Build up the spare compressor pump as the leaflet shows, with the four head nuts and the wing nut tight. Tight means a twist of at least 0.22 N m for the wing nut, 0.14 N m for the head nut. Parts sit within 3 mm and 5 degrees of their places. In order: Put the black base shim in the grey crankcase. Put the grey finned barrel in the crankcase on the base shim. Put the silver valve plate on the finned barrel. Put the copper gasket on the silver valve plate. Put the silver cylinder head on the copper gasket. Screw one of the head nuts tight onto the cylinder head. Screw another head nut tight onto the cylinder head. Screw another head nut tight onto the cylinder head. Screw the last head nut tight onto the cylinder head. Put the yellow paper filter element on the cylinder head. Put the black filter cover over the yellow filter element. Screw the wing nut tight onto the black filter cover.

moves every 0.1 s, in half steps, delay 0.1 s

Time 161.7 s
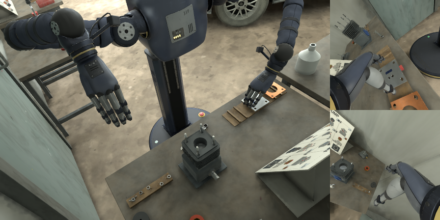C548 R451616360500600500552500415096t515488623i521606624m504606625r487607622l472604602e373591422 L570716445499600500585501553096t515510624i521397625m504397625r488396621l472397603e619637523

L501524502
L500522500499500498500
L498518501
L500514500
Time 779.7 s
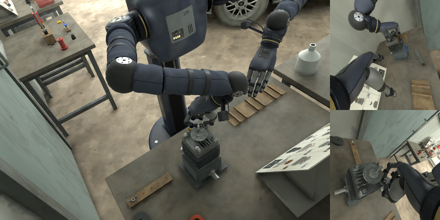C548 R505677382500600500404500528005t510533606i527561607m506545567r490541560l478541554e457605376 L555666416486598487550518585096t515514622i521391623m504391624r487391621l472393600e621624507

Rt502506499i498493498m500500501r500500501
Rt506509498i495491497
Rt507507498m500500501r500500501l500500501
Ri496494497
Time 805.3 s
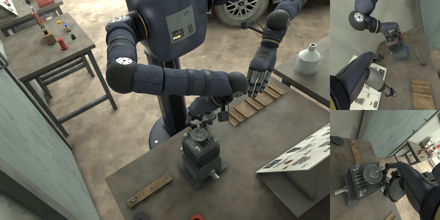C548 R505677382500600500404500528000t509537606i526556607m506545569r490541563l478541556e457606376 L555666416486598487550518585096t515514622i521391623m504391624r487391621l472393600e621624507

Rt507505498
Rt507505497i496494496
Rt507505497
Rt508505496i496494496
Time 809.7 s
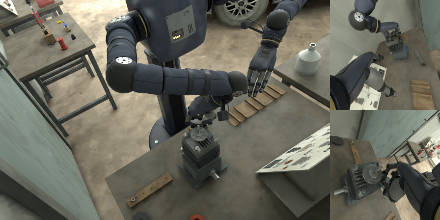C548 R505677383500600500404500528000t510537606i524556608m506545569r490541563l478541556e457606376 L555666416486598487550518585096t515514622i521391623m504391624r487391621l472393600e621624507

Ri497494496
Rt507505497
Rt503498500i498501500
Rt503497500i500504500
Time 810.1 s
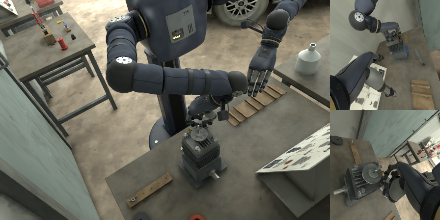C548 R505677383500600500404500528000t511536606i521556608m506545569r490541563l478541556e457606376 L555666416486598487550518585096t515514622i521391623m504391624r487391621l472393600e621624507

Rt502496500i501506500
Rt500497500i502504500
Rt497499500i504501500
Rt495501500i506498500
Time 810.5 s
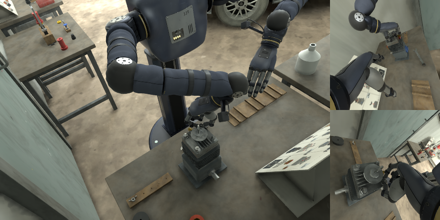C548 R505677382500600500404500528006t513532606i523562608m506545569r490541563l478541556e457606376 L555666416486598487550518585096t515514622i521391623m504391624r487391621l472393600e621624507

Rt494502500i505497500
Rt496502500i502497500
Rt501505499i499495499
Rt505508498i495492497
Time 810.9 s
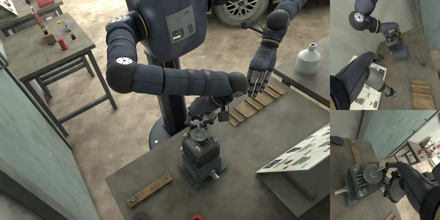C548 R505677382500600500404500528002t507534606i528558608m506545569r490541563l478541556e457606376 L555666416486598487550518585096t515514622i521391623m504391624r487391621l472393600e621624507

Rt507509498i495491497
Rt506505499i496494498
Rt506505498
hold
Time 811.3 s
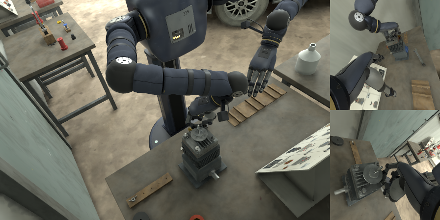C548 R505677382500600500404500528000t509537607i526556608m506545569r490541563l478541556e457606376 L555666416486598487550518585096t515514622i521391623m504391624r487391621l472393600e621624507

Rt506505497
Ri497494496
Rt506505497
Rt506505497
Ri498494496
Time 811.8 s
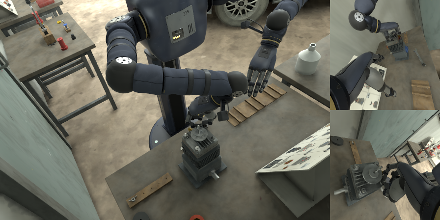C548 R505677383500600500404500528000t510537606i524556608m506545569r490541563l478541556e457606376 L555666416486598487550518585096t515514622i521391623m504391624r487391621l472393600e621624507

hold
Rt501498500i501502500
Rt500497500i503504500
Rt499496500
Rt498498500i502502500
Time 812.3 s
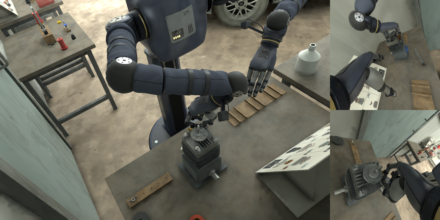C548 R505677382500600499404500528002t510534606i525559608m506545569r490541563l478541556e457606376 L555666416486598487550518585096t515514622i521391623m504391624r487391621l472393600e621624507

Rt497500500i502500500
Rt497501500i503499500
Ri502498500
Rt501503499i500496499
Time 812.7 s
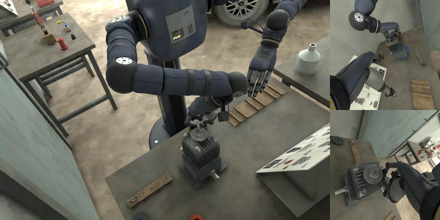C548 R505677382500600500404500528003t507534606i528559608m506545569r490541563l478541556e457606376 L555666416486598487550518585096t515514622i521391623m504391624r487391621l472393600e621624507

Rt504506499i496493498
Rt506509498i495492497
Rt506506499
Ri496494497
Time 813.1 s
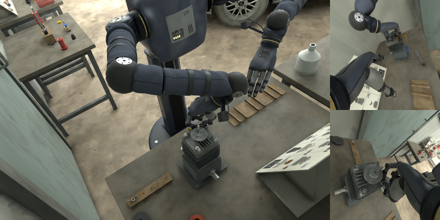C548 R505677382500600500404500528000t509537606i527555608m506545569r490541563l478541556e457606376 L555666416486598487550518585096t515514622i521391623m504391624r487391621l472393600e621624507

hold
hold
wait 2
Ri497494496
Rt506505497
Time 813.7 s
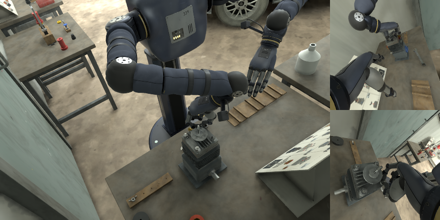C548 R505677383500600500404500528000t510537607i525556608m506545569r490541563l478541556e457606376 L555666416486598487550518585096t515514622i521391623m504391624r487391621l472393600e621624507

hold
Rt504506497
Rt501502498i500498498
Rt498498499i503502499
Rt497497500i503503500
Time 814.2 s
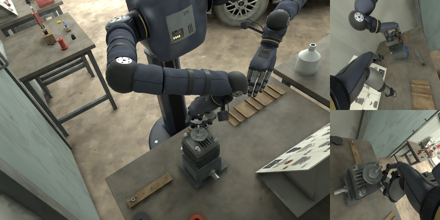C548 R505677383500600500404500528000t510537606i525556608m506545569r490541563l478541556e457606376 L555666416486598487550518585096t515514622i521391623m504391624r487391621l472393600e621624507

Rt500496500i500504500
Rt505497500i496504500
Rt508497500i493504500
Rt508498500i493503500
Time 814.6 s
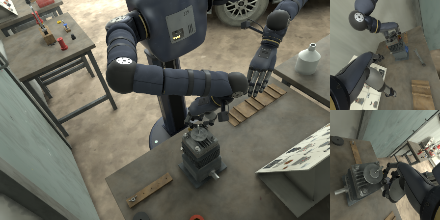C548 R505677382500600500404500528005t511533606i524561607m506545569r490541563l478541556e457606376 L555666416486598487550518585096t515514622i521391623m504391624r487391621l472393600e621624507

Rt499500500i501500500m500500501l500500501
Rt500499500i499501500m500499504r500499502l501499503
Rt502498501i498501501m500499505r500499503
Rt503502500i496497500l501498503
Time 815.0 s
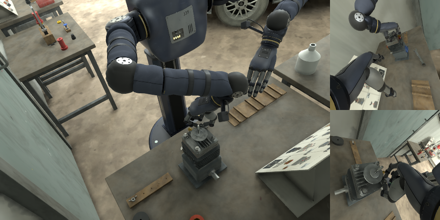C548 R505677382500600500404500528007t515531606i521563608m506544572r490540564l479540558e457606376 L555666416486598487550518585096t515514622i521391623m504391624r487391621l472393600e621624507

Rt502504500i498495500
Ri500495500
Rt500499500i500495500
Ri501495500
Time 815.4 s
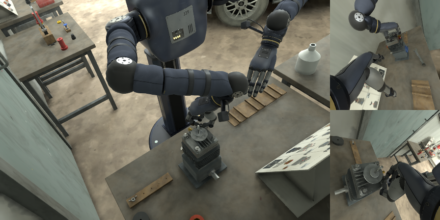C548 R505677382500600500404500528002t517534606i518559608m506544574r490540566l479539560e457606376 L555666416486598487550518585096t515514622i521391623m504391624r487391621l472393600e621624507

Ri501495500
Rt500501500i500498499
Rt501506498i501495497m500500498r500501498l500501498
Rt501510496i501492495m500500497r500500497l501500497
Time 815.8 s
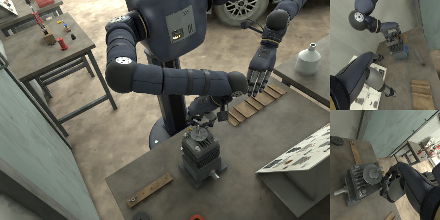C548 R505677382500600500404500528002t517532606i519556608m506544575r490540566l479539560e457606376 L555666416486598487550518585096t515514622i521391623m504391624r487391621l472393600e621624507

Rt501510496i502491495m500500497r500500497l501500497
Ri502491495m500500497r500500497l501501497
Rm499500497r500500497l501501498
Rm500500497r500500497l501501498
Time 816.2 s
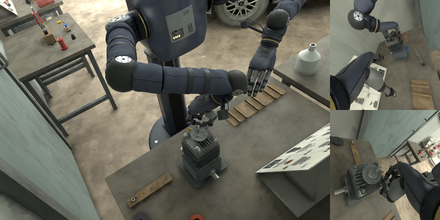C548 R505676383500600499404501528000t518534606i520554607m507544571r490540562l478540556e457605376 L555666416486598487550518585096t515514622i521391623m504391624r487391621l472393600e621624507

Rm500500497r500500497l500501498
Rm500500497l500501498
Rm500500497r500501497l500501498
Rm500500497l501501498
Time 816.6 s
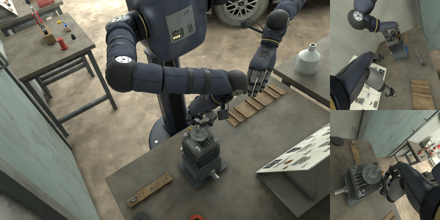C548 R505676383500600499404501528000t518534606i520555607m506545567r491540559l477541553e457605376 L555666416486598487550518585096t515514622i521391623m504391624r487391621l472393600e621624507

Rm500500497l501501498
Rm500500497r499501499
Rt501509495
Rr499502499
hold
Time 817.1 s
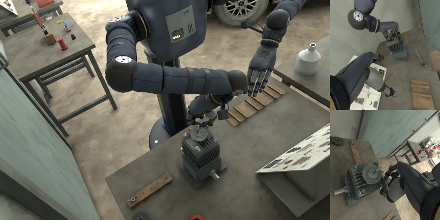C548 R505676383500600499404501528000t518534606i520554606m506545563r490542556l477542551e457605376 L555666416486598487550518585096t515514622i521391623m504391624r487391621l472393600e621624507

hold
hold
R499506498t501508496i500493497
R499504498
hold
R500502500t501507496i501494498
hold
hold
R500502500
hold
R500500500
Rl501500500
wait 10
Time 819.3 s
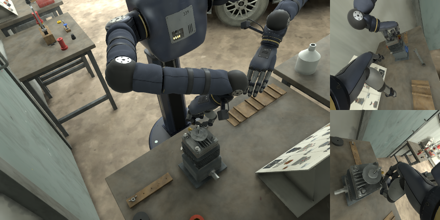C548 R505676383500600500404500528000t517534607i519554607m506545563r490542556l477542551e457605376 L555666416486598487550518585096t515514622i521391623m504391624r487391621l472393600e621624507

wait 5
R498502501500506500500
R498502501500518500500
R498502501502528499500
R500502500502530499500
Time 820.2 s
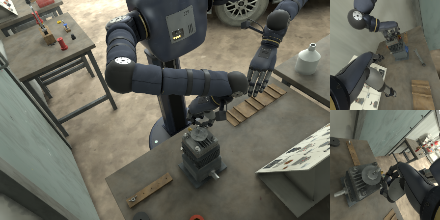C548 R505676383500600499407500537000t517534607i519554607m506545563r490542556l477542551e456606375 L555666416486598487550518585096t515514622i521391623m504391624r487391621l472393600e621624507

R500502500501530502500
R498502501500532500500
R500502500500532500500i501494497
R499500498500532500500t502506497
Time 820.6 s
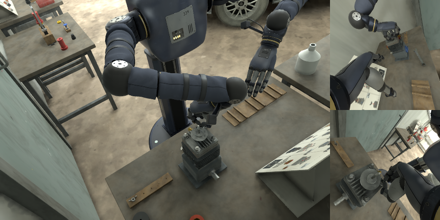C548 R505676383500600500418500557000t517535605i520553607m506545563r490542556l477542551e454607375 L555666416486598487550518585096t515514622i521391623m504391624r487391621l472393600e621624507

R499500498500530500500
R499502498500530500500
R499502498500532500500
R499502498500532500500
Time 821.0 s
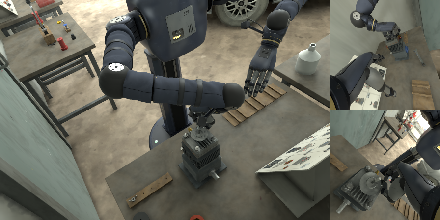C548 R506676383500600500433500574000t516536605i520553607m506545563r490542556l477542551e451609374 L555666416486598487550518585096t515514622i521391623m504391624r487391621l472393600e621624507

R497502499502530499500
R498500501502530499500
R498500501500530500500
R497502499500532500500
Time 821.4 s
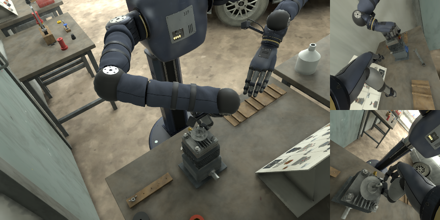C548 R506676383500600500452500588000t516535606i520553607m506545563r490542556l477542551e447610374 L555666416486598487549518585096t515514622i521391623m504391624r487391621l472393600e621624507

R497502499500532500500
R497502499500532500500
R496502498500526500500t504507498i500494497
Rt505506498
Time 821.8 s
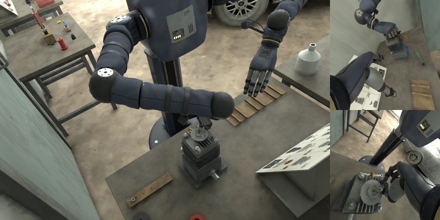C548 R507676383499600500473500596000t514537604i520551606m506545563r490542556l477542551e443611374 L556666416486598487549518585096t515514622i521391623m504391624r487391621l472393600e621624507

Rt504505499
Rt504506498m499501500
Ri501494497
R497500499500500500500t504505499i501495498m499500501
Rt504501500i500500499m499499505r500499504l502498503
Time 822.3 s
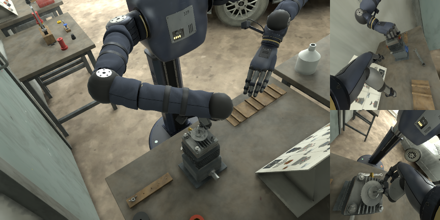C548 R507676383499600500475500597000t514538605i519551607m507545562r490542556l477542551e442611374 L555666416486598487549518585096t515514622i521391623m504391624r487391621l472393600e621624507

Rt504497501i499506500m499499509r500499507l502497506
Rt504495502i499508501m499500507r500499507l502499506
Rm500500506r500499506l501500505
Rt504495502m500500505r500499504l501500503
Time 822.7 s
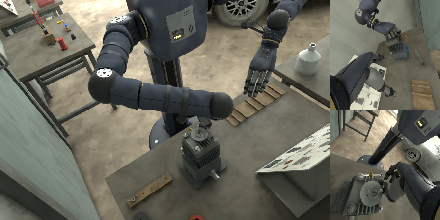C548 R507676383499600500475500597000t515537605i519558608m506543570r490541563l478539557e443611374 L555666416486598487550518585096t515514622i521391623m504391624r487391621l472393600e621624507

Rt504495501
hold
Rt505495502
Rt505495502
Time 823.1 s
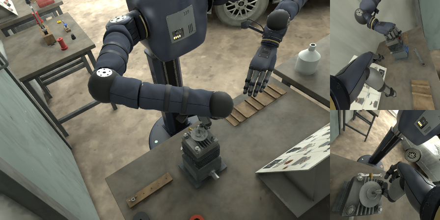C548 R507676384499600500475500597001t516535605i519561609m507543573r490540566l478539560e443611374 L555666416486598487550518585096t515514622i521391623m504391624r487391621l472393600e621624507

Rt505495502
Rt506494502
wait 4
Rt506494502
hold
hold
hold
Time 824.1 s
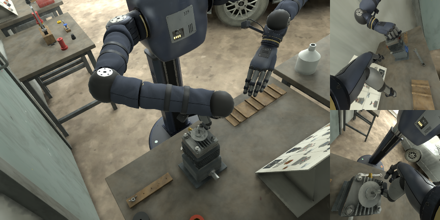C548 R507676384499600500475500597002t517534606i519561609m507543573r490540566l478539560e443611374 L555666417486598487549518585096t515514622i521391623m504391624r487391621l472393600e621624507

R493500490
hold
R495500489t506494501
hold
Rt506494500
R493500490
R493500490502498499500t506494500
R493500486500476500500t502498501
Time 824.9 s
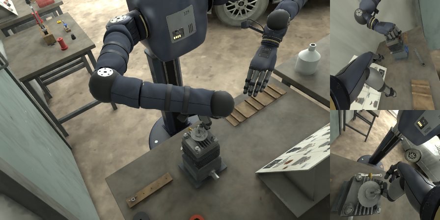C548 R508676384499600500474500597002t517534604i519561609m507543573r490540566l478539560e443611374 L555666416486598487549518585096t515514622i521391623m504391624r487391621l472393600e621624507

R490500482500454500500t501499502
R497502499502508499500t501499502
Rt501497502
R499500503t500499501
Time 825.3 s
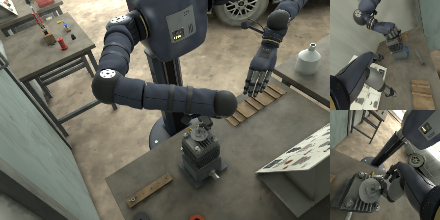C548 R507676383499600500470500595002t517534605i519560608m507543574r490540566l478539560e445612373 L555666416486598487550518585096t515514622i521391623m504391624r487391621l472393600e621624507

Rt501500501
hold
R499502498500502500500e498492501
R499500498500516500500
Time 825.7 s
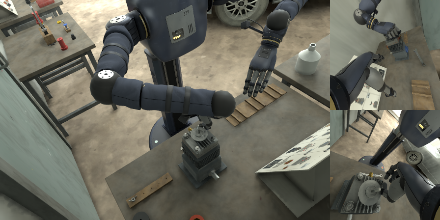C548 R507676384499600500471500596002t517534606i519560608m507543574r490540566l478539560e444613373 L555666416486598487550518585096t515514622i521391623m504391624r487391621l472393600e621624507

R497500499500532500500
R497500499502538499500
R496504498502538499500e467500501
R498508497503540501500
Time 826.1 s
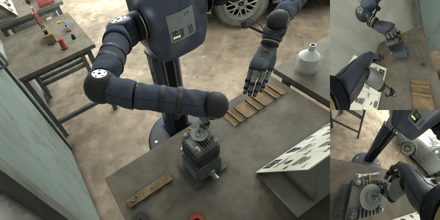C548 R508674384500600499492501600002t517534606i519560608m507543574r490540566l478539560e440612374 L555665416486598487550518585096t515514622i521391623m504391624r487391621l472393600e621624507

R498512497503536501500
R499512498503522501500
hold
hold
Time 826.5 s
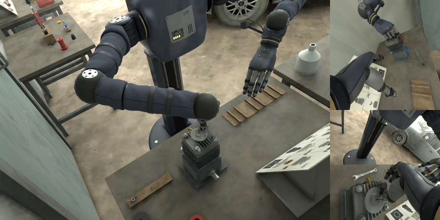C548 R507674383500600499513501599002t517534606i519560608m507543574r490540566l478539560e434611374 L555666416486598487550518585096t515514622i521391623m504391624r487391621l472393600e621624507

Rt500504501i500495500
R498510501
R498508501503500501500t500504501i500494500
R498504501i501494499
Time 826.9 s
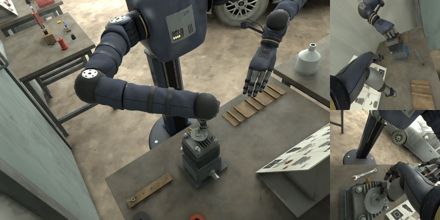C548 R507674383500600499513501599000t517537606i519556608m507543574r490540566l478539560e433611374 L555666416486598487550518585096t515514622i521391623m504391624r487391621l472393600e621624507

Rt500502500
R500502500500500500500t500503500
Rt500504500
Rt500501499
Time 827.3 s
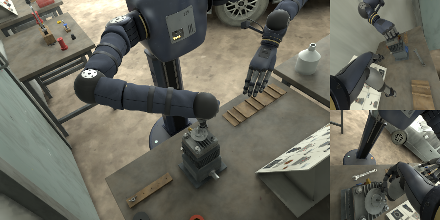C548 R507674384499600498514502599000t517540607i519551608m507543574r490540566l478539560e433611374 L555666416486598487550518585096t515514622i521391623m504391624r487391621l472393600e621624507

Rt501503498i501496498m500500499r500500499l501500499
R500500500t501505496i501493496m500500497r500500497l501500497
R500500500t502507496i501493495
Ri501494496m500500497r500500497l501500497
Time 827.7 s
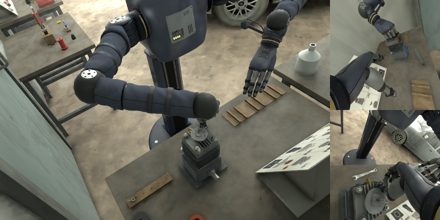C548 R507674384499600499514501599000t517541606i520550607m507544572r490540564l479539558e433611374 L555666416486598487550518585096t515514622i521391623m504391624r487391621l472393600e621624507

Rm500500497r500500497l500500497
Rm500500497r500500497
Rt501506497m500500497r500500497l500500498
Rm500500497r500500497l500501498
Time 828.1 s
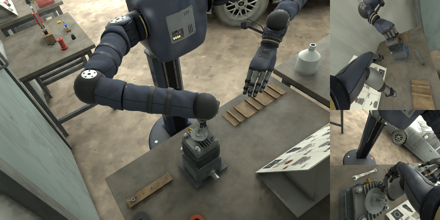C548 R507674383499600499514501599000t517542605i520549607m507544569r491540560l479539555e433611374 L555666416486598487550518585096t515514622i521391623m504391624r487391621l472393600e621624507

Rm500500497l500501498
Rm500500497r499501498l500501498
Rm500500497
Rm500501498r500501499l500501499
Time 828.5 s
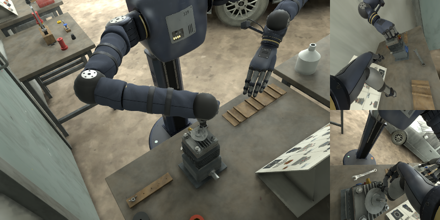C548 R507674383499600499514501599000t517542605i520550607m507544565r490541557l479540552e433611374 L555666416486598487550518585096t515514622i521391623m504391624r487391621l472393600e621624507

Rr500501499
Rm500501499r500501499
Rr500501499l500501499
Rr500501499
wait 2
R500498500500498500500t502511493i502490493m500500501r500500501l500499501
R500496500500494500500t504519487i504483487m500500502
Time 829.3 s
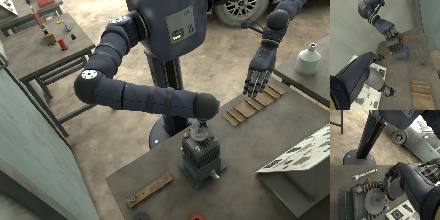C548 R507674383499600499513501599000t517542605i520549607m507545563r490543556l479542551e433611374 L555666416486598487550518585096t515514622i521391623m504391624r487391621l472393600e621624507

R500494500500488500500t504520485i504482485m500500501
R501494502500482500500t503515490i503487490
R501494502500476500500t501508495i501493495m500499501r500500501l500500501
R501496502500470500500t502509495m500499502r500499502l500499502
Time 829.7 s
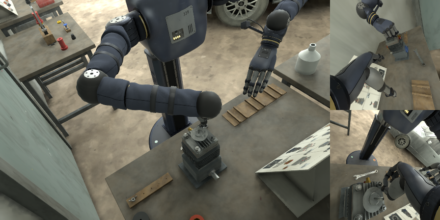C548 R507673384500600499503501600000t517543606i520549607m507545564r490543557l478541551e435611374 L555666416486598487550518585096t515514622i521391623m504391624r487391621l472393600e621624507

R498498501500468500500i501492494m500499503r500499503
R497500499500468500500i501493495l501500502e526494499
R499500498500468500500t501508495m500500502l501500501
R499500498500468500500i501493495r500500501l500500501
